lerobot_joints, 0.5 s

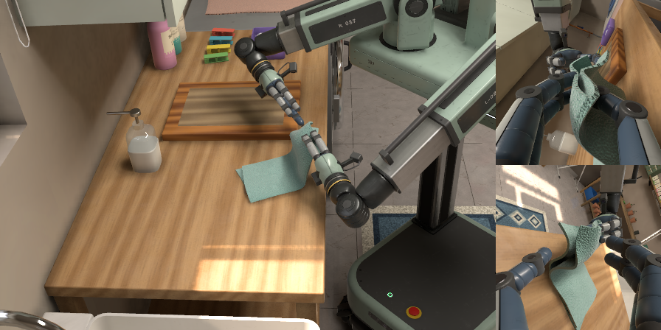R joints 41 72 33 57 -112 -93, 413 -235 111, 13 92 -37, 50 26 82, 64, tips 0 -41 145, 12 40 146, -12 40 147. L joints -9 62 140 90 -105 -101, 453 -135 103, -36 -92 12, -31 0 -95, 3, tips 0 13 146, 12 -7 148, -12 -8 147. Torso joints 710. Camera 1302 800 1051, -45 -64 -62, -77 63 -9
{"right_j1.pos": 40.9, "right_j2.pos": 72.4, "right_j3.pos": 33.3, "right_j4.pos": 56.8, "right_j5.pos": -111.6, "right_j6.pos": -93.4, "right_grip.pos": 51, "right_thumb_x.pos": 0.0, "right_thumb_y.pos": -41.0, "right_thumb_z.pos": 145.4, "right_index_x.pos": 11.5, "right_index_y.pos": 39.7, "right_index_z.pos": 146.3, "right_middle_x.pos": -11.5, "right_middle_y.pos": 39.9, "right_middle_z.pos": 146.7, "left_j1.pos": -8.6, "left_j2.pos": 61.6, "left_j3.pos": 140.0, "left_j4.pos": 90.2, "left_j5.pos": -104.6, "left_j6.pos": -101.5, "left_grip.pos": 2, "left_thumb_x.pos": 0.0, "left_thumb_y.pos": 12.5, "left_thumb_z.pos": 146.4, "left_index_x.pos": 11.5, "left_index_y.pos": -7.1, "left_index_z.pos": 147.7, "left_middle_x.pos": -11.5, "left_middle_y.pos": -7.7, "left_middle_z.pos": 147.1, "t1.pos": 710.2}

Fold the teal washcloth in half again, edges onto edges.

{"right_j1.pos": 40.3, "right_j2.pos": 70.7, "right_j3.pos": 30.7, "right_j4.pos": 58.3, "right_j5.pos": -111.0, "right_j6.pos": -90.4, "right_grip.pos": 51, "right_thumb_x.pos": 0.0, "right_thumb_y.pos": -41.5, "right_thumb_z.pos": 145.3, "right_index_x.pos": 11.5, "right_index_y.pos": 40.1, "right_index_z.pos": 146.4, "right_middle_x.pos": -11.5, "right_middle_y.pos": 39.6, "right_middle_z.pos": 146.5, "left_j1.pos": -8.8, "left_j2.pos": 61.6, "left_j3.pos": 141.4, "left_j4.pos": 90.3, "left_j5.pos": -104.4, "left_j6.pos": -100.9, "left_grip.pos": 0, "left_thumb_x.pos": 0.0, "left_thumb_y.pos": -1.3, "left_thumb_z.pos": 140.6, "left_index_x.pos": 11.5, "left_index_y.pos": 4.2, "left_index_z.pos": 142.7, "left_middle_x.pos": -11.5, "left_middle_y.pos": 2.5, "left_middle_z.pos": 142.5, "t1.pos": 710.3}
